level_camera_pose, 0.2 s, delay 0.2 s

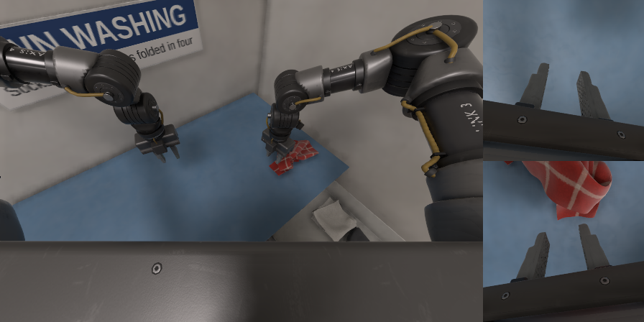R 129 532 361, 2 100 -2, 68 -3 -74, 39. L -251 468 319, 0 100 0, 93 0 38, 37. Base. Head 0 57. Camera 1415, 0 84 54, 100 0 0
R532633340502600498568497426039 L437617330500600500593500538037 B500500500 E500500

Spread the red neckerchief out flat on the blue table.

R533646340501600497556497417039
